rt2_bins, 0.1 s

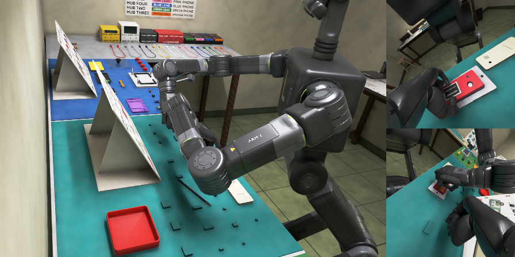R 446 -53 60, 0 -1 -100, -50 87 -1, 0, tips 21 44 80, 18 47 124, 6 44 75, -10 40 66, -23 38 60. L 313 39 17, -7 9 -99, 87 48 -2, 18, tips 17 -24 107, 17 -69 107, 7 -45 63, -10 -42 56, -22 -42 51. Base. Camera 306 993 634, 6 -88 -47, -99 -13 12

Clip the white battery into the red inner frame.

0 128 128 128 128 128 128 255 128 128 128 128 128 128 128 128 128 128 128 128 128 128 128 128 128 127 128 128 128 249 128 128 128 128 128 128 128 128 128 128 128 128 128 128 128 128 128 128
